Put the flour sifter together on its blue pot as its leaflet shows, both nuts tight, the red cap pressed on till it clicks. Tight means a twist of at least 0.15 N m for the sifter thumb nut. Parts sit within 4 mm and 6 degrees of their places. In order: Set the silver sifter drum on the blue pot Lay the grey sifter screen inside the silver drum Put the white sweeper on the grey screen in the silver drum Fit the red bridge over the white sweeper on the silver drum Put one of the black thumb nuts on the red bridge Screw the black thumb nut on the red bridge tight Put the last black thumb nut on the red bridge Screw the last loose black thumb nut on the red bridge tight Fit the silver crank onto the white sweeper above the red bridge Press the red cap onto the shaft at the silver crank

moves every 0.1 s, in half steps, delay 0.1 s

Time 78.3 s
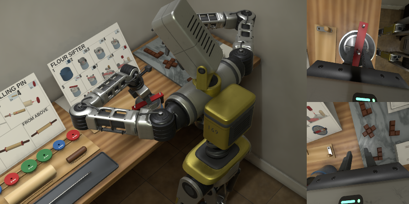C545 R500821659478594526576500565036e584777653 L474834591528594519556500417023e419779520

L500502500
L500500500501500502500
L500484500
L500456500
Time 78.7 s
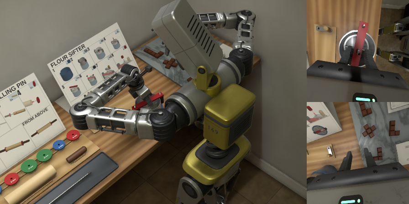C545 R500821659478594526576500565036e584777653 L474834591527595518556500417038e419779521

L498438501
L496438502
L480456505497494503500
L457488511496488506500
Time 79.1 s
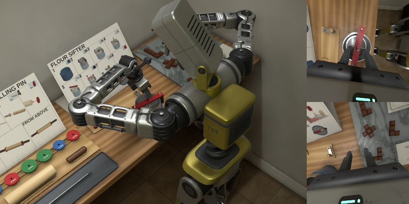C545 R500821659478594526576500565036e584777653 L473822591526595518557500418038e419774521

L433516518493484508504
L413536522491478509500
L405548524490476511500
L403554523489476514500e503506512
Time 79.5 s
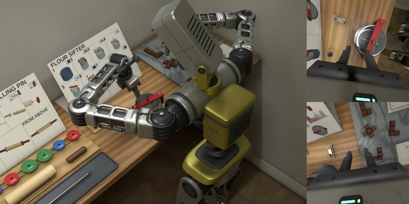C545 R500821659478594526576500565036e584777653 L457826595518597516568499427042e418773520

L405554524488474512500e505504520
L407554523488474512500
L409558522487476510500
L411560521487476510500
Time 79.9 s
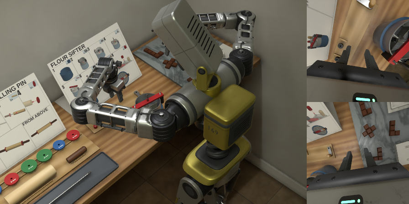C545 R500821659478594526576500565036e584777653 L433840601506600507582499443042e420776526

L422558518489478509500
L439550515493482508500
L460536510494486505500
L480522505497492503500
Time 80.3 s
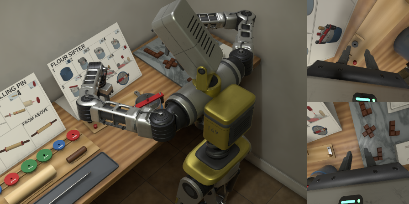C545 R500821659478594526576500565036e584777653 L420850604501600501589499454042e423780532

L493512503499496503500
L498506501
hold
L500500500
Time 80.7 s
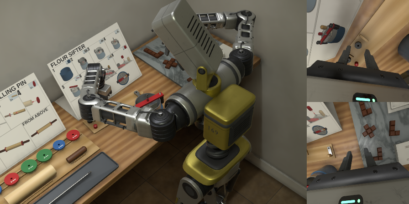C545 R500821659478594526576500565036e584777653 L418852604500600500590500457042e424782534

hold
L500510500
L500530500
L501542502
L503540501502502499500
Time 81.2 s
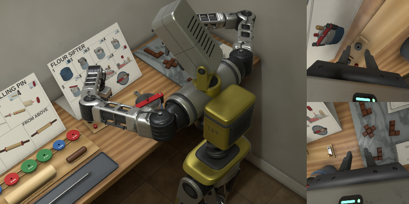C545 R500821659478594526576500565036e584777653 L418857604500600499590500457042e425783535

L502530499
L500520500
L501510502
L500504500
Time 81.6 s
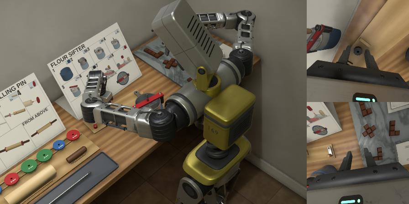C545 R500821659478594526576500565036e584777653 L419863604500600500590500456042e426787535

hold
hold
hold
L500500500499500498460
L500500500499500498460
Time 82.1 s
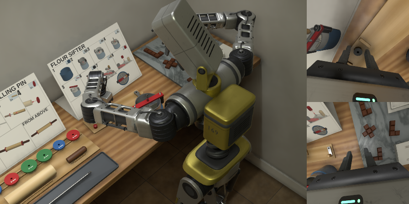C545 R500821659478594526576500565036e584777653 L419863604500600500590500456042e426787535

L500500500500500500466
hold
L500486500
L500464500
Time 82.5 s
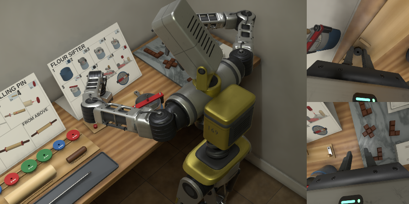C545 R500821659478594526576500565036e584777653 L419863604500600500590500456025e426787535

L512444501500498500500
L535434499500494500500
L556432496500492500500
L570436494498492501500
